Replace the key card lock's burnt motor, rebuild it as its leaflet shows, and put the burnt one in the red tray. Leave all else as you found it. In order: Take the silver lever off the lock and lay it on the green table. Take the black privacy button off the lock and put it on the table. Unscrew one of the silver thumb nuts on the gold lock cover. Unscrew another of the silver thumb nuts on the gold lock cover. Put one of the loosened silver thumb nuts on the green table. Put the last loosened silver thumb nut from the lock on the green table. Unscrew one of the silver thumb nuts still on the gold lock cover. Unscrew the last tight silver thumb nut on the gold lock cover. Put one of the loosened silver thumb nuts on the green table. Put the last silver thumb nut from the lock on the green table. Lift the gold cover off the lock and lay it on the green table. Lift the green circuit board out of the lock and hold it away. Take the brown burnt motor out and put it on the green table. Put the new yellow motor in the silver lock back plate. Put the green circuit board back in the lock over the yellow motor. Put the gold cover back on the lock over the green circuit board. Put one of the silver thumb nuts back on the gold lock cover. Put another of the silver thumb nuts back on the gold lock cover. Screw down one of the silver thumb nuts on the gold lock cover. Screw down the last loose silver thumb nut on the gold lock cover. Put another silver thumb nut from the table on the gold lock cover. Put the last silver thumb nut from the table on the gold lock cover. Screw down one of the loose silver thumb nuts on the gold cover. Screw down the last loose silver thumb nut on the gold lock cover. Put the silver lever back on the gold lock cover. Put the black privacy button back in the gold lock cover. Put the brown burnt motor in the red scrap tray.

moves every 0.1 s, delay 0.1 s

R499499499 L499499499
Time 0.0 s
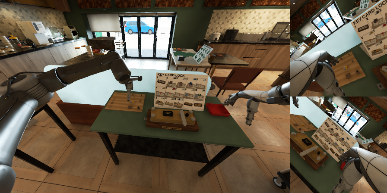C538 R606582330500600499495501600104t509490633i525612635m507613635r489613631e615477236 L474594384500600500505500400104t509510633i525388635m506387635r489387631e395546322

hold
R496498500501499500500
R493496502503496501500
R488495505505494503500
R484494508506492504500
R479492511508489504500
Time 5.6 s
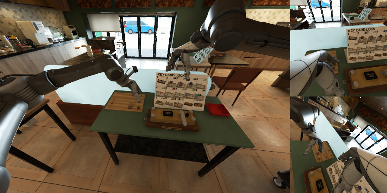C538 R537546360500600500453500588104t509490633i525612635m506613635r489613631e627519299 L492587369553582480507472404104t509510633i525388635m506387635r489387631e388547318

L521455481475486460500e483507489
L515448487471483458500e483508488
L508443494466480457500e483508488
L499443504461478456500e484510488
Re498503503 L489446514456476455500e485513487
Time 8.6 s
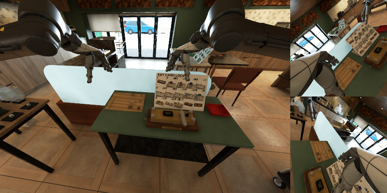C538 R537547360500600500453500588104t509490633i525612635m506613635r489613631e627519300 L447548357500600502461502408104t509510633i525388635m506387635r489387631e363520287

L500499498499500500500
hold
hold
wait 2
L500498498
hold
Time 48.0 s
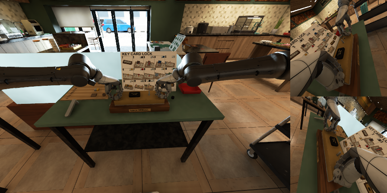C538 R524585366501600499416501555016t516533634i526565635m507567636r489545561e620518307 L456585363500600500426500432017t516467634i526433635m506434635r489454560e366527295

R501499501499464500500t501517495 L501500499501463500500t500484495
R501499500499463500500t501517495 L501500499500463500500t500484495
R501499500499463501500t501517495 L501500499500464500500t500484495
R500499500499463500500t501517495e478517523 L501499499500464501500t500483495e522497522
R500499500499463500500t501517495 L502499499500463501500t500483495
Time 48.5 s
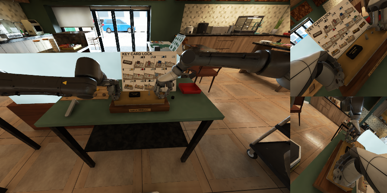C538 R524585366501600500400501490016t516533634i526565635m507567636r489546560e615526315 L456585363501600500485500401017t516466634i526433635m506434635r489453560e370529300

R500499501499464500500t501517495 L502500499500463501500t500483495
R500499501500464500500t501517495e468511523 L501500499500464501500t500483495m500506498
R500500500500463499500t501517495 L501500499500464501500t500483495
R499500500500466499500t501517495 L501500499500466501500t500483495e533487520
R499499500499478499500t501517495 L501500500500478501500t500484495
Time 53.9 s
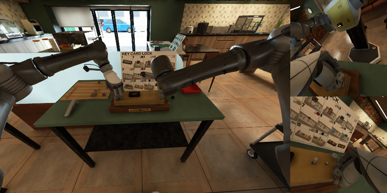C538 R525584366500600500545500589020t515530634i526565636m507566636r489543571e597513321 L457585363499600500425500566020t515470634i526435635m507434636r489457571e386536315

R500499498500464501500t502518495i499491497r500500497 L500499499501464499500t501483496r500500497e474492478
R500499499500463501500t501517495i498490497r500500497 L500499499501463499500t501484496r500500497
R500499499500463501500t501516495r500500497 L500499499500463499500t501484495m499510496r500500497
R500499499500464501500t501516495r500500497 L500499499500463499500t501484495r500500497
R501499499500464501500t501516495r500501497e519503484 L499499499501463500500t501484495r500499497e485483479
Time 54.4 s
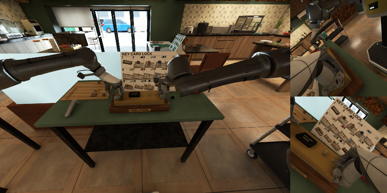C538 R525585366501600499483501598017t516533634i525566636m506565635r489543567e613517313 L457586363500600500400500507017t515468634i526436635m507434635r489457566e373532304

R501499499500464501500t501516495r500501497 L499499499501463500500t501484495r500499497
R501499499500464501500t500516495r500501497 L499499499501463499500t501484496r500499497
R501499499500464501500t500515496i499489496 L499499498501464499500t501484495r500499498
R501499499500464500500t500515496r500501498 L500499498501464500500t501484495
R501499499499464500500t500515496 L500499498501463500500t501485495m499511495r500498499
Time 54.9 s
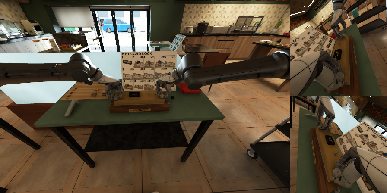C538 R524584367501600500425501566016t516533634i526566636m506565635r489545562e619516307 L456585363500600499418499443017t516467634i526435635m507434636r489455561e367524295

R501499499499464500500t500515495r500502499 L500499498501463500500t501485496
R501499499499464500500t500515495 L500499499501463500500t501486496m499512495
R500499499499463500500t500515495 L500499499501464500500t501486496e511500514
R500499498499463500500t499515496 L500499498500464500500t501486496
R500499498499463500500t499515496e479519523 L500499498500463500500t501485496
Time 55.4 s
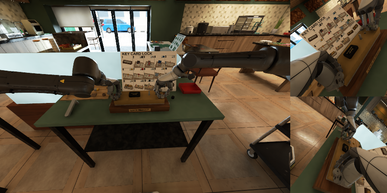C538 R524584366501600501400501504016t516533634i526566636m506565635r489547560e616521312 L456585363500600500472500404017t516467634i526435635m507434636r489453560e369524298

R500499498499463500500t499515495 L500499498500463501500t501486496
R500499498499463499500t499515495 L501499498500464501500t500485496
R501499499499463499500t499515495e468512523 L501499498500464501500t500486496e531492524
R500499499499464499500t499515495 L500499498500463501500t500486496
R500499498499466499500t499514496 L501499498499466501500t500485496
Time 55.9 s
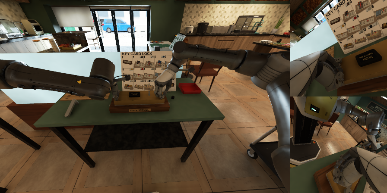C538 R524585366500600501420500440016t516533634i526566636m506565635r489547560e604529323 L457585363501600501538500408017t516467634i526435635m507434636r489453560e382522308

R500499498499478499500t499515496 L501499498499479501500t500485496
Rt499515496 L501499498500492501500t500485496
Rt499515496m500493498 Lt500485495
R500499499500500499500t498510497i498492497m500496499 Lt500485495
Rt498508498i498494498m500497499 Lt500489497i499505499m500509496
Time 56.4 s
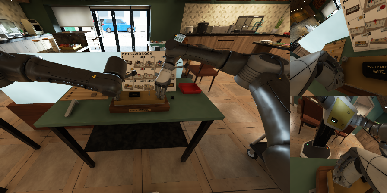C538 R524585366500600500443500418016t516533634i526566635m506564635r489547560e596532328 L457585363500600501567501425017t516467634i526435635m507434636r489453560e390520314

R501499499500501500500t499503499i500498499m500499499 L500499498499502501500t500496500i500502500m500503499
R501499499500503500500t500499500i501500500m500500499 L501499498499504500500t500501500i500500499m499500500
R501499499500506500500m500500499 L501499498500506500500i500499500m500499500
R501498499500509500500i500501500m500501500e505497497 L500498498500509500500t500501500
R501497499500514500500t500499500 L500497499500513500500t500501500i500499500m500499500
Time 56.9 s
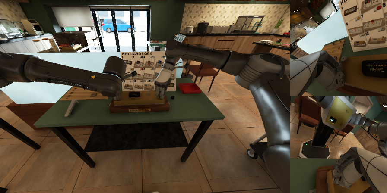C538 R524584366500600500440500420019t515531634i527567636m506566635r489547560e597532327 L457585363500600501563501422020t515469634i527433635m506432636r489453560e389521313

R500496499501519500500t500497500i499503500m500502500 L501497499500519500500t500503500i500498500m500498500
R500497499501530500500t499494500i499507500m500508500r500499503e522492486 L500498499500531500500t499506500i499493500m500492500r500501503
R500498499500541500500t499495500m500509499r500499506 L500499499500541499500t499504500m500494499r500501506
R500498498500546501500t500498500m500505500r500499506e531484475 L499499499500546499500r500501506e466507472
R500498498501547501500r500499505 L499499499500547499500r500501506
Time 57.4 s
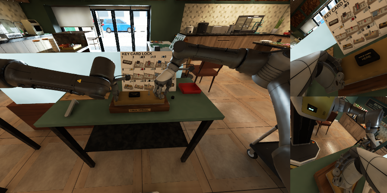C538 R524584366502600500410501456032t515526634i526574636m506574635r489546564e607527320 L457584363499600500521500402032t515474634i526427635m507425636r489454563e378523306

R501499499501548501500r500498504 L499498499500547499500i500499500r500502505
R500499499501547501500r500498504e514473477 L498499500500546499500
R500499498501544501500 L499499500500544499500r500501502
R499499497501541501500 L499499500500542498500
R499499497501541501500e505502496 L499499500500542499500
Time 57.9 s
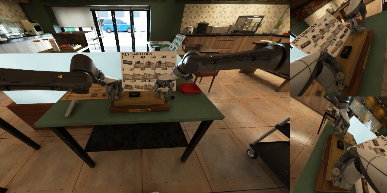C538 R525584367502600499408502540033t515526634i526575636m506575635r489543571e617514308 L457585363498600500439499420033t514474634i526425635m507425635r489457571e367524295

R499499497501543501500 L500499501500543499500
R499500499502545501500 L501498500499544499500
R499499499502547500500 L501498499499546499500
R499499499501547500500 L501498498499547499500e522521530
R498498499501547500500 L501499498499547500500
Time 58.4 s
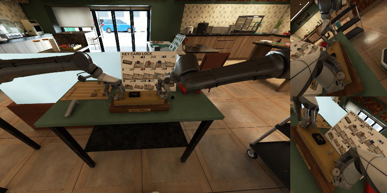C538 R525584367500600499466501594033t515526634i526575636m506575635r489543571e616515310 L456584363499600501401499489033t514474634i526425635m507425635r489457571e370528300

R499498499501547499500e459490524 L501499499499547500500e533515535
R499499498501547499500 L501499499499547500500
R500500498500540499500e459490519 L501500499499540501500
R500501498500529499500e467489512 L501502498499529501500
R500501498500517498500 L502501498499517501500
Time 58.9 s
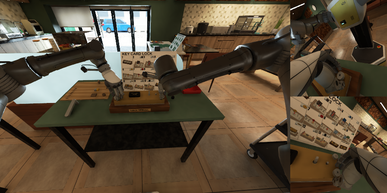C538 R525584366498600500547501588033t515526634i526575636m506575635r489543571e598511320 L456585363501600501425500566033t515474634i526425635m507425635r489457571e386535315

L501500498499507501500
R500499499
hold
Ri500499500
Rt501503500i500496500m500496500 Lt501496500i500503500m500504500
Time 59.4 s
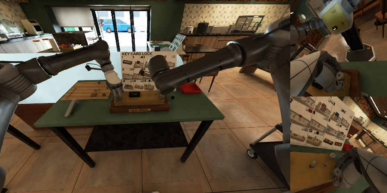C538 R525585366500600500559500581033t515526634i526575636m506575635r489543571e592509322 L456585363500600500436500577033t515474634i526425635m507425635r489457571e390536318

Rt501505500i500494500m500495500 Lt501495500i500504500m500505500
Ri500494500m500495500 Lt501495500i500505500m500505500
R500499499500499501500t501504500i500494500m500495500 Lt501496500i500505500m500505500
Rt501503500i500494500m500495500 L501499499500499500500t501496500i500505500m500505500
R501499499500498500500t500499500i500494500m500495500 L501499499500498500500t500501500i500505500m500505500
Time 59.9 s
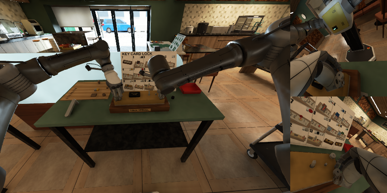C538 R525585366499600499559501581021t515531634i526567636m506568635r489543571e592509322 L456585363500600500436500577021t515469634i526431635m507431635r489457571e390536318

R500499499500497500500i499499499m500495500 L500499498500497500500i500505500m501500500
R500499498500496500500t500501500i499496499m501500500 L500499498500496500500t500496499i500501500m500502499
R500499498501493500500t501509498i499493498m500497498r500500499 L500499499501493500500t501487497i499502499m500505498r500500498
R500500498501488500500t501515496i499490497m500494497r500500497 L500499499501488500500t502482496i499505498m499508497r500500497
R500499498500479500500t501517495i498488496m499492496e517504493 L500499499500479500500t501487497i499505498m500506497r500500497e487495490
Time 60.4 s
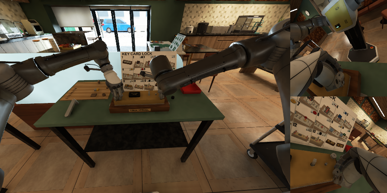C538 R525584366500600500551500586018t515532634i526566636m507565635r489543571e594509321 L457585363500600500429500570018t516468634i526434635m507433636r489457570e388536316

R499499499500470500500t501514497i498489497m500494498r500500497 L501499499500470500500t501488496m500507497r500500497
R500499499500465500500t501515496i497489496m500494497r500500497 L501499498500465500500t501487496i499506498r500500497
R500499499500464501500t501516495m500493497r500500497e533509483 L500499498500464499500t501484495i498507498m499508497r500500497
R501500499500464501500t501515495i497489496r500500497 L500499498501464499500t502482495m499508497r500500497e478487477
R501500499500464501500t501516495r500501497 L500498498501464499500t502482495r500499497
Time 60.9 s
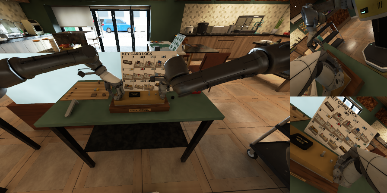C538 R525585366500600499495501600016t516533634i526565636m506565635r489543565e608512315 L457585363499600499402500519017t516467634i526435635m507434635r490457565e377532307

R501500499500463501500t501515495r500501497 L500499499501463500500t502482495r500499497
R501500499500463501500t501515495 L500499499501463500500t501483495
R501500499500464501500t501515495r500501498 L500499499501463500500t501483495r500499498
R501500499499464501500t500515496 L500499499501464499500t501483495i499508497
R501500499499464500500t500515496r500501499e497491498 L501499498501464499500t501484495r499498499
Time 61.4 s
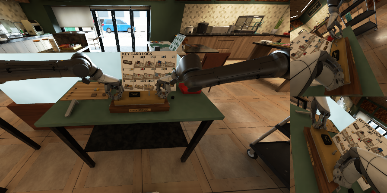C538 R524585366501600500433501574015t516533633i526565636m506565635r489545561e618515307 L456585363499600499412499453016t516466634i526434635m506434635r489455561e369523296

R501500499500464500500t500514496r500502499 L501499498501464500500t501484495
R501500499500464500500t500515495 L501499499501464500500t501484495
R502500500499464500500t500515495 L502499499501463500500t501484495m500509497e506502509
R502500500499464500500t500515495 L501499499501463500500t501484495
R501500499499463500500t500514496i498488496m500494498 L501499499501463500500t501484495
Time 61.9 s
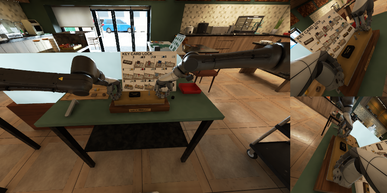C538 R525585367501600500401501517015t516534633i526565636m506565635r489547560e617515309 L457585363500600500461500408016t516466634i526434635m506433635r489453560e369522296

R501499499499463500500t500514496 L501499499500463500500t501484495
R500499499499463500500t500514496m500493497e477519524 L501499499500464501500t501484495e525494523
R500500499499463500500t499514496 L501499499500464501500t501484495
R501499499499463499500t499514496 L501499499500463501500t501484495
R501499499499464499500t499514496e467512523 L501499499500463501500t501484495
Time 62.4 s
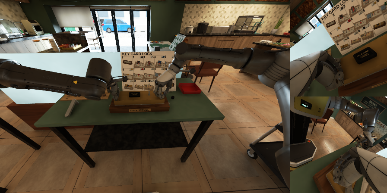C538 R524585366500600501413500450015t516533634i527565636m506565635r489547560e608526320 L456585363501600500527500404016t516466634i526434635m506434636r488453560e378521305

R501499499499464499500t499514496 L501499499500464502500t501484495e535492523
R501499499499473499500t499514496 L501499499500473502500t501484495
R501499499500487499500t499514496 L501499499500487501500t500484495
Rt499513497m500494498 Lt500484495
Rt499514496m500493497 Lt500484495
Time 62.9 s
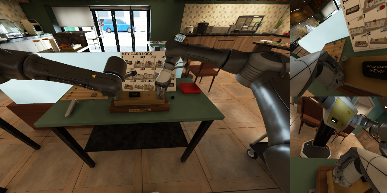C538 R524584366500600501444500417015t516533634i527565636m506565635r489547560e596530327 L457585363501600501567500425016t516466634i526434635m506434636r488453560e391518313

Rt499514496 Lt500485496
R501499499499501499500t500507498i498495498m500497499 L501499499500501501500t500493498i499503499m500504498
R501499499500503499500t500499500i500501500m501500500 L500499499500502501500t500500499i500499500m500500501
R501499499500505500500m500501500 L500499499500505500500t500501500m500499500
R501499498500508500500t500499500 L501498499500508500500i500499500
R500499498500512500500t500499500i500500499m500500499 L501498499500512500500t500501500m500499499
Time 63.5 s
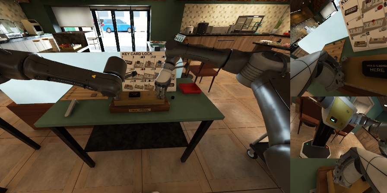C538 R524584366501600500441501420018t516532634i527567636m506567635r489547560e597530327 L457585363500600501564501423019t516468634i526433635m506433636r488453560e390518313

R500497498500516500500t500498500i500501500m500501500 L501497499500516500500i500499500m500499500
R500497499500526500500t499495500i500506500m500506500r500499501e518492488 L500497499500525500500t499505500i500495500m500495500r500501501
R500497499500538500500t499494500i499510500m500509500r500498505 L500498499500537500500t499506500i500493500m500492499r500502505
R500498499500544501500i499507500m500506500r500497507e531485476 L499499499500544499500t499504500r500501506e465509473
R501499499501546501500t500499500m501502500r500498507 L499499499500547499500i499497500m501498500r501501506
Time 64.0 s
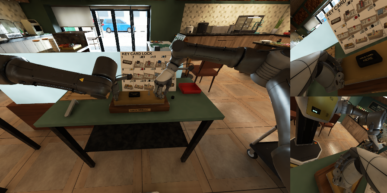C538 R524584366502600500413502451030t515527634i527573636m506573635r489546562e606526321 L457584363499600500527500404029t515472634i526428635m506427636r489455562e381520307

R501499499501547501500i499500500r500499506 L499499499500547499500r501501505
R500499499501548501500e516471475 L499499499500547499500r500501504
R500499499501545501500e505464478 L498499499500544498500r500501503
R499498497501540501500r500500501 L498499500500540498500
R499499497501538501500 L498499500500538499500
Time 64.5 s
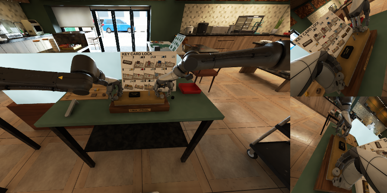C538 R525584367502600499406502534033t515526634i525576636m507575635r489544571e616512308 L457584363499600500445499417033t515474634i525425635m507425636r489456570e368522295

R499500498501539501500 L500498501500539500500
R500500499501542501500 L501498501499541500500
R500499499501544500500 L501499499499544499500
R499499499501546500500 L501499498499546499500e516521526
R498499499501547500500 L500499498499547499500
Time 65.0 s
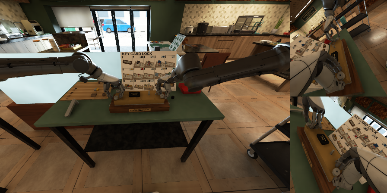C538 R525584366500600498455502589033t515526634i525576636m507575635r489544571e615509307 L456584363499600501403499477033t515474634i525425635m507425636r489457571e370524298

R499499499501547499500 L501499498498547500500e530518534
R500499499501547499500 L501499498498547501500
R500499499501545499500 L502498499499546501500
R500500499500536498500e460491517 L501501499499537501500e534509525
R500501499500526498500 L501503499499526501500
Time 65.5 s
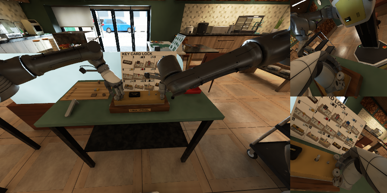C538 R525584366498600500538501593033t515526634i525576636m507575635r489544571e598505317 L456584363501600501420500559033t515474634i525425635m507425636r489457571e384533313

R500500498500514499500 L501501498499514501500
R500499499500505499500
R500499499
hold
Rt500501500i500497500m500499500 Lt500499500m500502500
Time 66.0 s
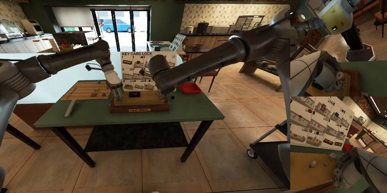C538 R525584366499600500559501580033t515526634i525576636m507575635r489544571e590503320 L457585363500600500437500577033t515474634i525425635m507425636r489457571e390535318

Rt501504500i500494499m500496500 Lt501496500i500504500m500505500
Ri500494499m500495500 Lm500506500
R500500499500499500500t501504500i500495500m500495500 L500499499500499500500t501496500i500504500m500506500
Rt501504500i500497500m500495500 Lt501497500i500504500m500506499
R501500499500499500500i500496500m500495500 L500499499500499500500t501497500i500504500m500506499
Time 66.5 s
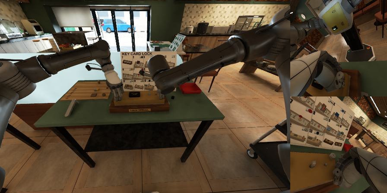C538 R525584366499600500559501581023t515530634i525569635m507570635r489544571e590503320 L457585363500600500436500577024t515470634i525429635m507431636r489457571e390535317

R501499499500498500500t501503500i501500500m500495500 L500499499500498500500t501497500i500504500m500500499
R500499499500497500500i500499500m500499500 L500499499500497500500t500501500i500504500
R500499499500496500500t501509498i499496499m499497498r500500498 L500499499500495500500i500502500
R500500499500491500500t501512496i499494498m499496497r500500497 L500499499500491500500t500494499m499505499
R500500499500485500500t501509497i499496499r500500497 L500499499501486500500t501488497i499504498m499507498r500500497
